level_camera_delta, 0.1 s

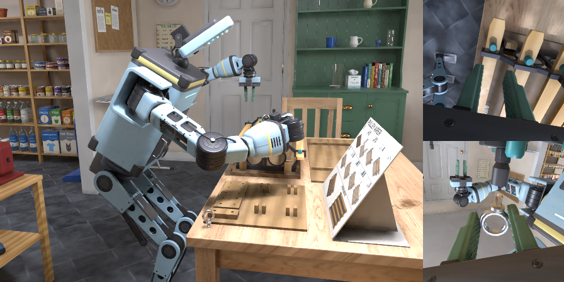R 215 274 1468, -29 2 96, -90 34 -28, 34. L 204 264 2068, 0 100 0, 98 0 -22, 26. Base. Camera 1250, 0 23 97, 100 2 0

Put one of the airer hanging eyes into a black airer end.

R501503499500500500466 L500500500 B500500500
